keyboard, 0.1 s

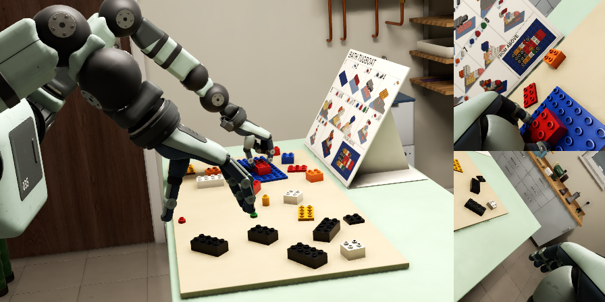R -49 275 736, 0 100 0, 97 0 23, 81, tips 13 -10 103, 18 89 104, 3 89 105, -11 90 102. L 46 448 1477, 1 100 -1, -96 1 -27, 12, tips 13 -22 104, 13 -56 105, 6 -37 55, -9 -36 48. Base. Camera 490, -2 27 96, 100 8 0

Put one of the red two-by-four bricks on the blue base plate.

L> x1 thumb 0 9 1 index 0 -9 1 middle 0 0 3 ring 0 0 3
